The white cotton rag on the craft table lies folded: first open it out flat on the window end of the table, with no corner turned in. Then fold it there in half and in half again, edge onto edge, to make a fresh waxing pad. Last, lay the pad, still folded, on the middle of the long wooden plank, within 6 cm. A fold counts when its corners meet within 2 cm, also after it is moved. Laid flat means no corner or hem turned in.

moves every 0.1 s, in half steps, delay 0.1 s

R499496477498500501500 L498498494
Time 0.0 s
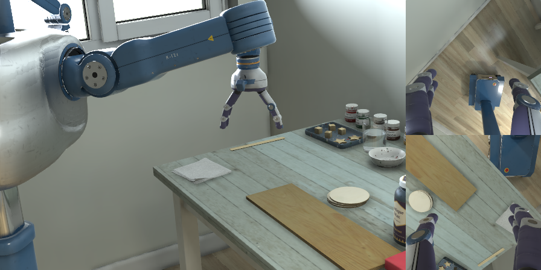C520 R520636649499600494405501531126t500425646i512574647m488574647e516559569 L378631758500600500595500469126t500575645i512426647m488426647e353537683

R501496473 L499496498
R504502479498494501500
R511510480500484496500
R518518481498472490500
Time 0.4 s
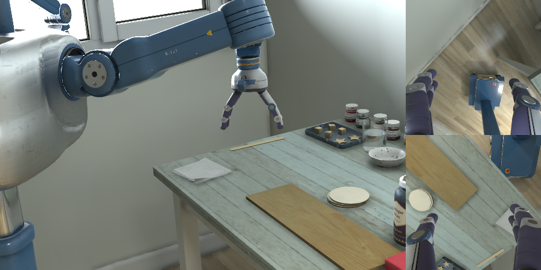C520 R521637649501600493404502527126t500425646i512574647m488574647e515556570 L378631758500600500595500469126t500575645i512426647m488426647e353537683

R524526485496462486500
R531532491495448483500
R533538495495436483500 L498498494
R532546499491422480500
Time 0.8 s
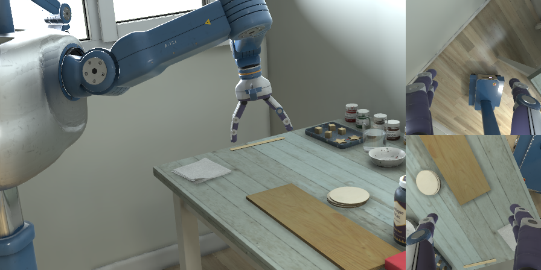C520 R526643650512599493401512500126t500425646i512574647m488574647e514552576 L378631758500600500595500469126t500575645i512426647m488426647e353537683

R528552505487410480500
R518560512481398482500
R505570515477386486500
R486580523473372488500
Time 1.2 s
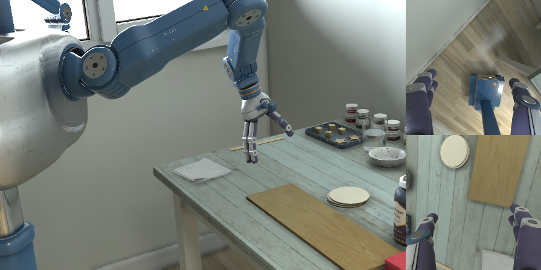C520 R533657655531595498431521430126t500425646i512574647m488574647e513548588 L378631758500600500595500469126t500575645i512426647m488426647e353537683

R468570547481366486500
R448530577501380487500
R431492598513394490500
R414472598517402495500
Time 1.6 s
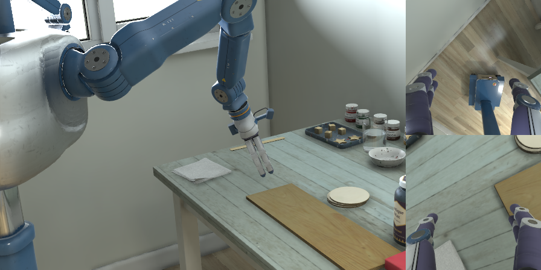C520 R527668667534592517507516401126t500425646i512574647m488574647e508547607 L378631758500600500595500469126t500575645i512426647m488426647e353537683

R399470583514404498500
R390476559506402498500
R393482535495392493500
R403488518489384485500
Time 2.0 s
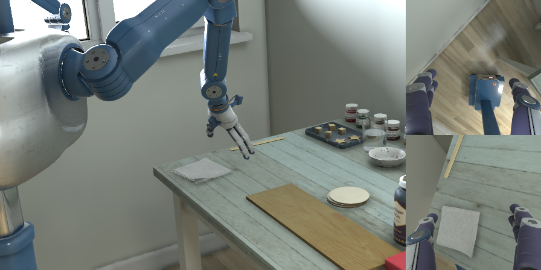C520 R506664687514589543572521433126t500425646i512574647m488574647e500540618 L378631758500600500595500469126t500575645i512426647m488426647e353537683

R416494502486380482500
R431502482477382482500
R453504466472392480500
R470502461472404480500
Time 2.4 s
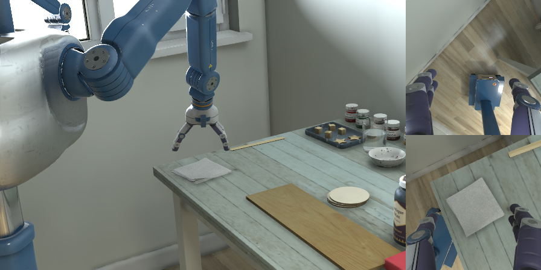C520 R484665688489595528598504522126t500425646i512574647m488574647e488536630 L378631758500600500595500469126t500575645i512426647m488426647e353537683

R481502460474418481500
R490500463478432484500
R496500467479444487500
R502500475483460490500
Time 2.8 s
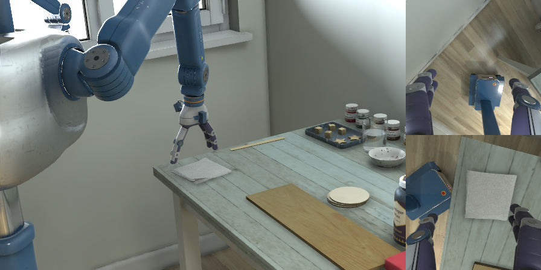C520 R480666680493600504570502572126t500425646i512574647m488574647e477534637 L378631758500600500595500469126t500575645i512426647m488426647e353537683

R505498482488474492500
R504496489496488495500
R503498492499496498500
hold
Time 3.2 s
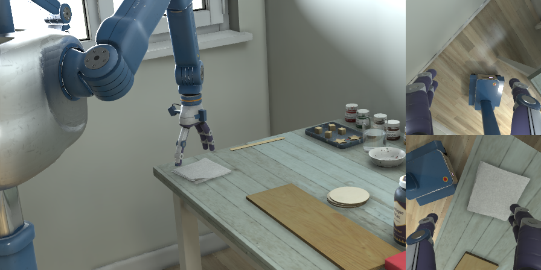C520 R480666677497600496557505582126t500425646i512574647m488574647e473534640 L378631758500600500595500469126t500575645i512426647m488426647e353537683

R502498495
hold
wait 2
R503496492
hold
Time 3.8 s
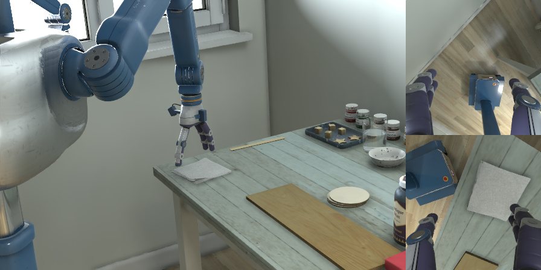C520 R480666677497600496556505582126t500425646i512574647m488574647e473534640 L378631758500600500595500469126t500575645i512426647m488426647e353537683

hold
hold
R502506495t500509500i500491500m500491500
R502512495t500512500i500488500m500488500
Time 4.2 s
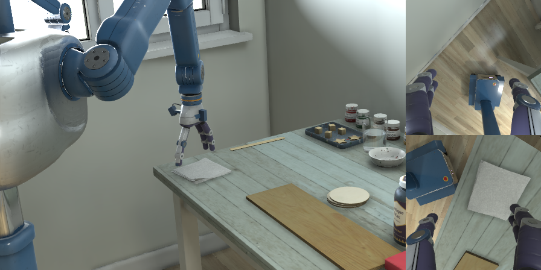C520 R480666677497600496556505582126t500425646i512574647m488574647e473534640 L378631758500600500595500469126t500575645i512426647m488426647e353537683

R502514495t500511500i500489500m500489500
R503514497t500508499i500490499m500490499
R503516497t500507500i500489500m500489500
R502516495t500506500i500489500m500489500
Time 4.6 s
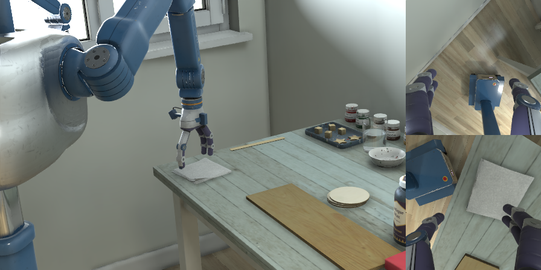C520 R480669677497600496556505582107t500437646i512561647m488561647e473536641 L378631758500600500595500469126t500575645i512426647m488426647e353537683

R502514495499498498500t500506500i500488500m500488500
R503514497t500507500i500489500m500489500
R503514497t500508500i500489500m500489500
R502514495t500508500i500488500m500488500
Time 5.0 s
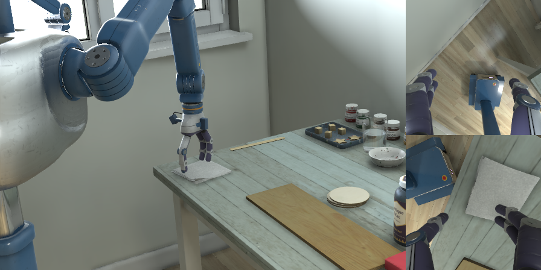C520 R481673677498600496556505583083t500446646i512546647m488546647e473539644 L378631758500600500595500469126t500575645i512426647m488426647e353537683

R502514495t500509500i500495500m500495500
R503514497t500509500i500495500m500495500
R503514497t500509500i500496500m500496500
R502516495i500499500m500499500
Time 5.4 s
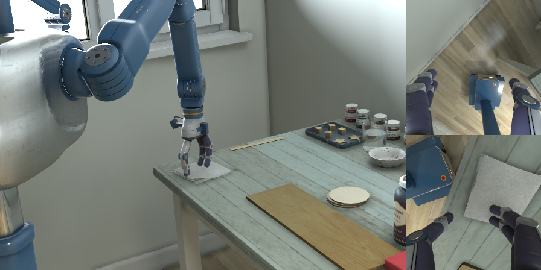C520 R481676677497600496556505583063t500456646i512537647m488537647e474542645 L378631758500600500595500469126t500575645i512426647m488426647e353537683

R502514495t500507499i500492499m500492499
R502512495t500504500i500499500m500499500
R502508495t500509499i500493499m500493499
Rt500501500i500502500m500502500
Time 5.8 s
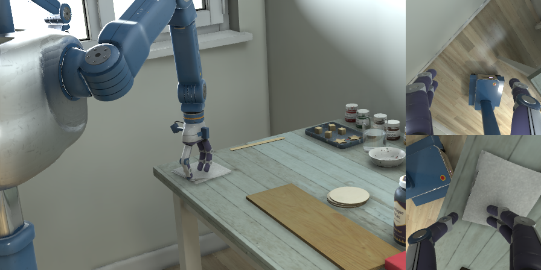C520 R481679677497600496556505583051t500464645i512532647m488532647e474545647 L378631758500600500595500469126t500575645i512426647m488426647e353537683

hold
hold
hold
R502500495
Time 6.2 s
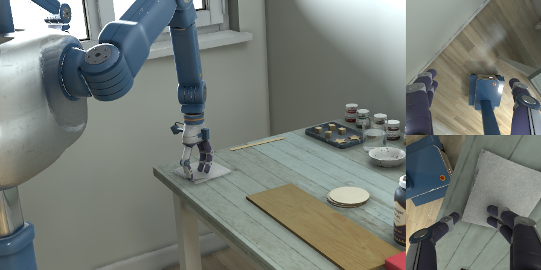C520 R481680678497600496556505583049t500466645i512533646m488533646e474545647 L378631758500600500595500469126t500575645i512426647m488426647e353537683

hold
R502502495
R501502493
R501502493
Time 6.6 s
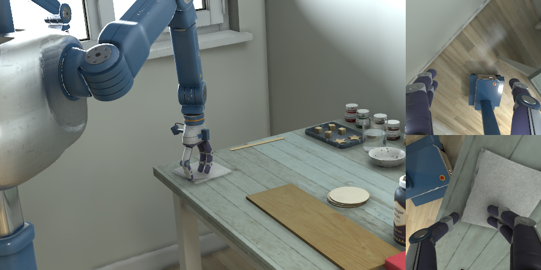C520 R481681678497600496556505583050t500466645i512533646m488533646e474546647 L378631758500600500595500469126t500575645i512426647m488426647e353537683

R502502495
R502502495
hold
hold
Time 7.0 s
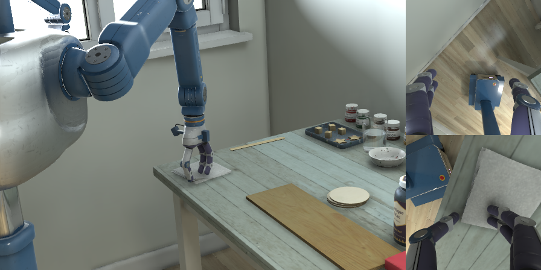C520 R481682677497600496556505583050t500466645i512533646m488533646e474546647 L378631758500600500595500469126t500575645i512426647m488426647e353537683

hold
R500500496
hold
R502502495
R502502495
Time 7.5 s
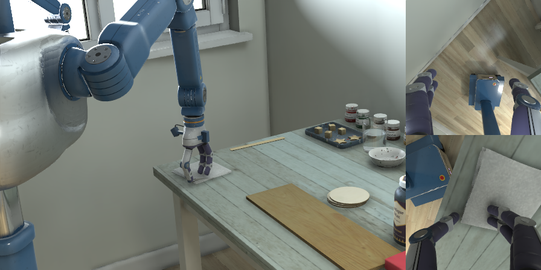C520 R481682677497600496556505583050t500466645i512533646m488533646e474547648 L378631758500600500595500469126t500575645i512426647m488426647e353537683

R502502495
R502502495
hold
R501500493500500500500
hold
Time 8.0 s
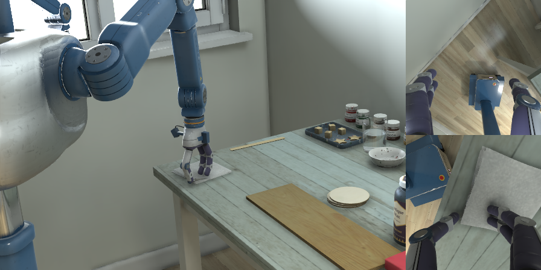C520 R481683677498600496556505583050t500466645i512533646m488533646e474547648 L378631758500600500595500469126t500575645i512426647m488426647e353537683

R502500495
hold
R503500497t500505500i500496500m500496500
R504498500
R508498503498500501500t500505500i500495500m500495500
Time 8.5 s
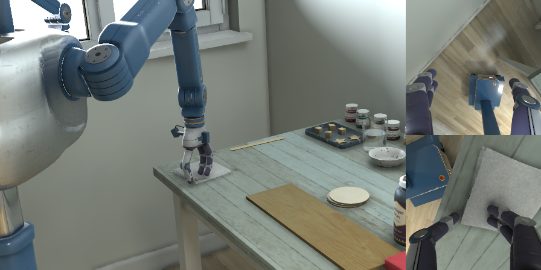C520 R481683678497600496555505583048t500467645i512532646m488532646e474547648 L378631758500600500595500469126t500575645i512426647m488426647e353537683

R508498503t500505500i500496500m500496500
R508498503498500501500t500505500i500496500m500496500
R506498504t500505500i500496500m500496500
R506498504496500502500t500505500i500496500m500496500
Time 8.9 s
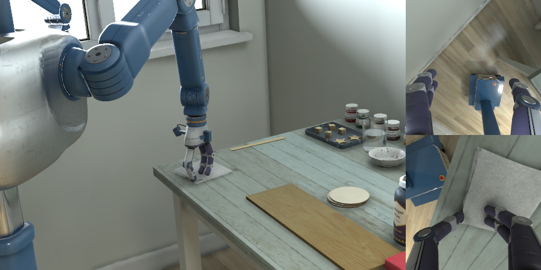C520 R482683679496600495555506583036t500473645i512527646m488527646e475548648 L378631758500600500595500469126t500575645i512426647m488426647e353537683

R507498506t500505500i500496500m500496500
R506498504t500505500i500496500m500496500
R508498503498500501500t500505500i500496500m500496500
R508498503496500502500t500505500i500496500m500496500
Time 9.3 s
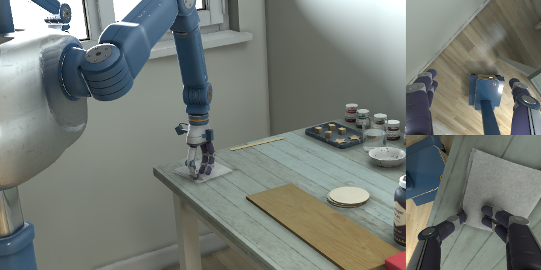C520 R483683681495600493555508583026t500479645i512522646m488522646e475549648 L378631758500600500595500469126t500575645i512426647m488426647e353537683

R507498506496500502500t500505500i500496501m500496501
R503498503496500502500t500505500i500496501m500496501
Rt500505500i500496500m500496500
Rt500505500i500495500m500495500
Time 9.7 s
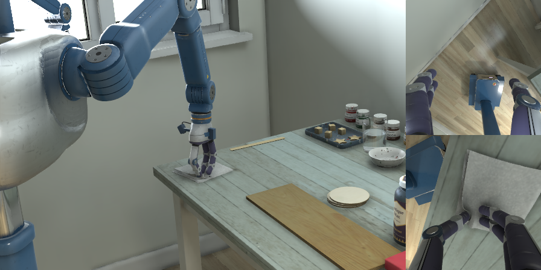C520 R484683683494599491555511583016t500484645i512518647m488518647e475551649 L378631758500600500595500469126t500575645i512426647m488426647e353537683

Rt500505500i500495500m500495500
Rt500505500i500495500m500495500
Rt500505500i500495500m500495500
R503490497504502498500t500505500i500495500m500494500
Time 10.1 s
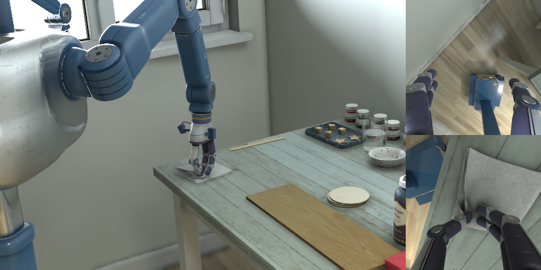C520 R484683683494599490555511583004t500491645i512512647m488512647e475551649 L378631758500600500595500469126t500575645i512426647m488426647e353537683

R504472498508502494500t500505500i500495500m500495500
R504456500511500491500t500505500i500494500m500494500
R505452502511500491500i500494500m500494500
R504462500510500493500i500494499m500494499
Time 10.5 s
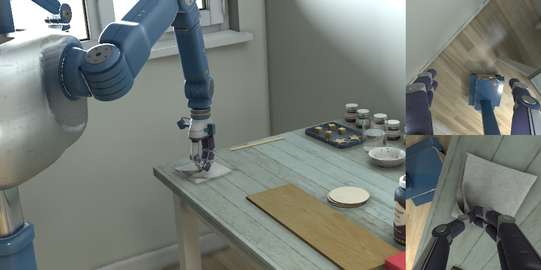C520 R485678684497600496556505583000t500496646i512507647m488507647e475546647 L378631758500600500595500469126t500575645i512426647m488426647e353537683

Rt500505498i500496498m500496498
Rt500509496i500493497m500493497
Rt500499499i500500499m500500499
hold
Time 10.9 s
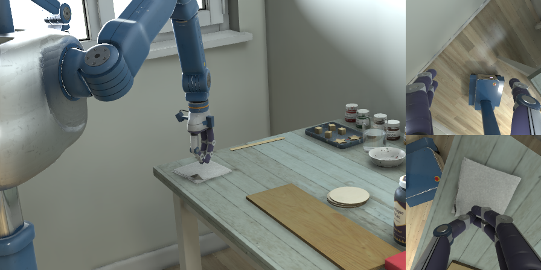C520 R485673684499600500556500583000t500497646i512504647m488504647e475541644 L378631758500600500595500469126t500575645i512426647m488426647e353537683

hold
Ri500499499m500499499
Rt500501499i500498499m500498499
Rt500502499
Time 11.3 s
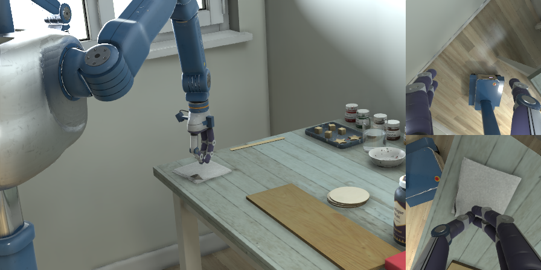C520 R485673684499600500556500583000t500495646i512505647m488505647e475541644 L378631758500600500595500469126t500575645i512426647m488426647e353537683

hold
Rt500502499i500498499m500498499
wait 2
R498494481499498498500
R495494467497498499500t500495500i500505500m500505500
R495510463498496501500t500482501i500518501m500518501
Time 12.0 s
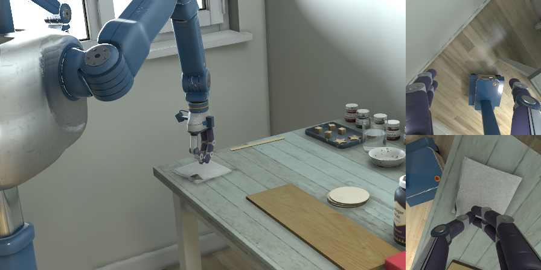C520 R485673683500600500555500584000t500495645i512504646m488504646e475541644 L378631758500600500595500469126t500575645i512426647m488426647e353537683

R497528462496496502500t500474500i500525500m500525500
R498538470t500477500i500523500m500523500
R501536482
R502528488t500495500
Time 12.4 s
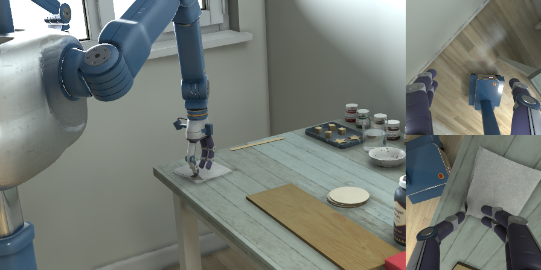C520 R484678677498600498553503585036t500472646i512525647m488525647e477544644 L378631758500600500595500469126t500575645i512426647m488426647e353537683

R500520491
R501508493
hold
hold
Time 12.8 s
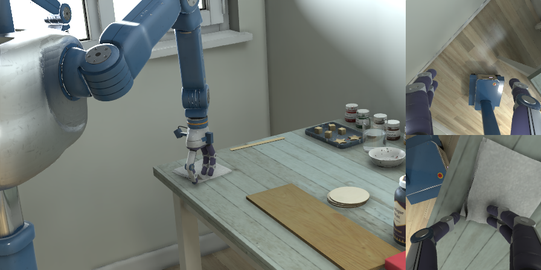C520 R484683676498600498553503585048t500467646i512532646m488532646e477547646 L378631758500600500595500469126t500575645i512426647m488426647e353537683

hold
R504500498498500501500t500506500i500495500m500495500
R505500502
R508500503498500501500t500506499i500495500m500495500
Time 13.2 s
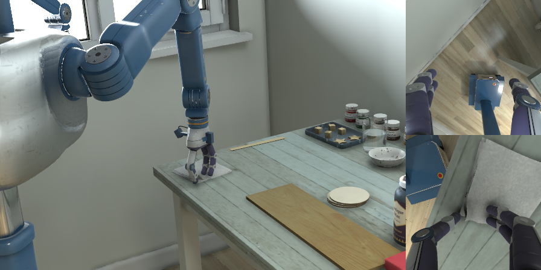C520 R484683677498600497553503585043t500470646i512530646m488530646e477548646 L378631758500600500595500469126t500575645i512426647m488426647e353537683

R508500503t500506499i500496500m500495500
R508500503496500502500t500505500i500496500m500496500
R508500503t500504500i500496500m500496500
R506500504t500504501i500496501m500496501
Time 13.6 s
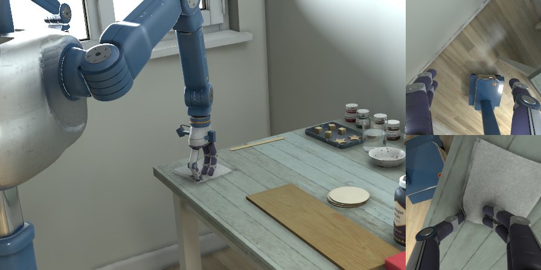C520 R485683679497600496553506585030t500477645i512523646m488523646e477549647 L378631758500600500595500469126t500575645i512426647m488426647e353537683

R506500504t500505500i500496501m500497501
R508498503501500497500t500505500i500497501m500497501
R508498503t500506500i500496501m500496501
R505498502t500505500i500496500m500496500
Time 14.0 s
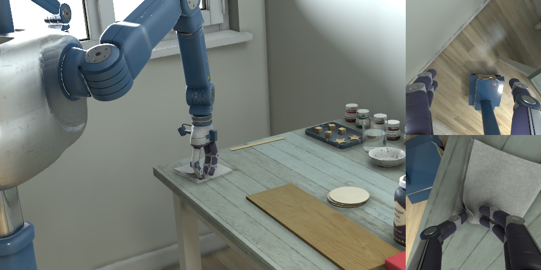C520 R486683680497600496553505585020t500481646i512518646m488518646e477549647 L378631758500600500595500469126t500575645i512426647m488426647e353537683

R504500500t500505500i500495500m500495500
R504500498t500505500i500495500m500495500
Rt500505500i500495500m500495500
Rt500505500i500495500m500495500
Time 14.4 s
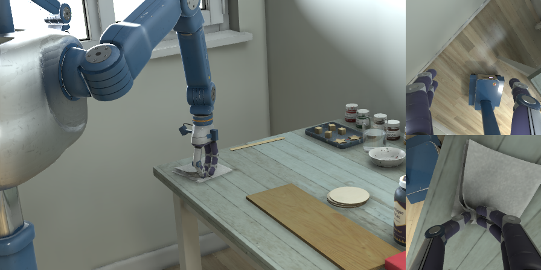C520 R487683682497600496553505585007t500488646i512512647m488512647e477550647 L378631758500600500595500469126t500575645i512426647m488426647e353537683

Rt500505500i500495500m500495500
Rt500506500i500495500m500495500
R502496495t500506500i500495500m500495500
R503480497502500499500t500507500i500494500m500494500
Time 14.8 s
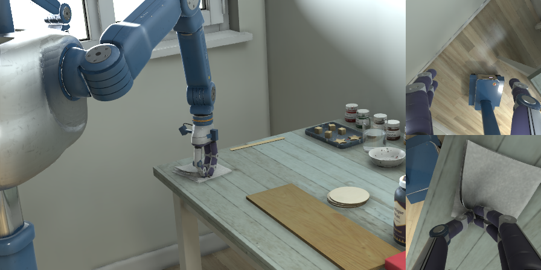C520 R487683682497600496553505585000t500492646i512508647m488508647e477550647 L378631758500600500595500469126t500575645i512426647m488426647e353537683

R504464500505500496500t500502499i500493499m500494499
R507454501505500496500t500505498i500496499m500497499
R507456501505500496500t500510496i500493497m500493497
R504472498t500515494i500491496m500491496
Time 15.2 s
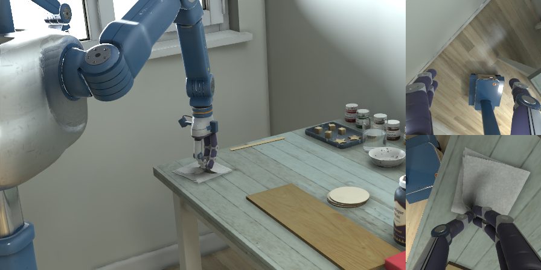C520 R488676683499600499552501585000t500493647i512506648m488506648e477545645 L378631758500600500595500469126t500575645i512426647m488426647e353537683

R503490497t500516493i500489495m500489495
R502498495
hold
R501494493
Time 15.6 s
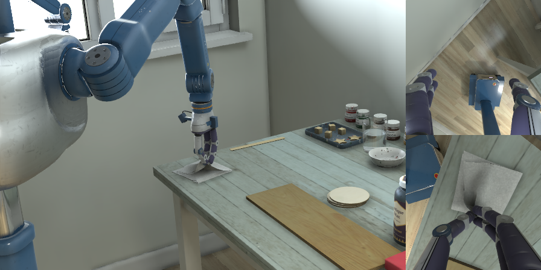C520 R488674683500600500552500585000t500494647i512506648m488506648e477542643 L378631758500600500595500469126t500575645i512426647m488426647e353537683

R505478487
R511462486
R529450501
R545446518
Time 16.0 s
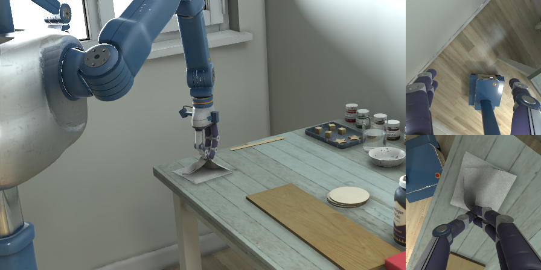C520 R489668683500600500552500585000t500494647i512506648m488506648e478539640 L378631758500600500595500469126t500575645i512426647m488426647e353537683

R558454534
R567470543
R569488544
R572500541
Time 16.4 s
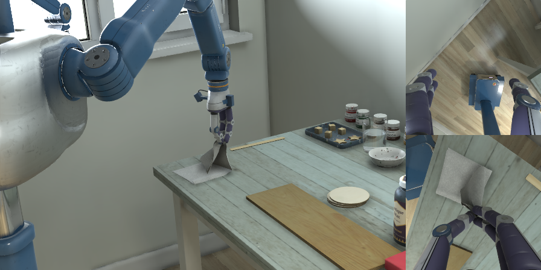C520 R502660691499600500552501585000t500494647i512506648m488506648e482538637 L378631758500600500595500469126t500575645i512426647m488426647e353537683

R571516537
R566528532
R556536524
R544536516
